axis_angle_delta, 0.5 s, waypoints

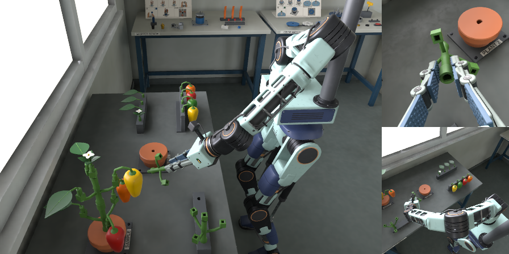R 486 319 124, 64 -37 -68, -44 -90 7, 21. Base. Camera 473 1094 821, -5 -82 -58, -100 6 0

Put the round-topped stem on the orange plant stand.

position: 5.3 -7.1 6.5; rotation: 0.21 0.93 0.30 35.6; gripper: 1.1
base: 0.0 0.0 0.0
